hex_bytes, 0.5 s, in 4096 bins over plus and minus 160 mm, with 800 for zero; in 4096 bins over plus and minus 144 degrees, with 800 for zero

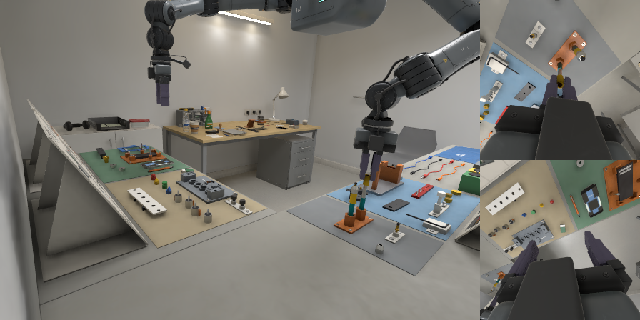R -276 74 977, 0 100 0, -40 0 91, 94. L 356 223 678, -1 100 0, -94 -1 35, 14. Base. Camera 360, 1 28 96, 100 -4 0

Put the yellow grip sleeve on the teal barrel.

8008008008008008000008007F7902800800800FF2800800800
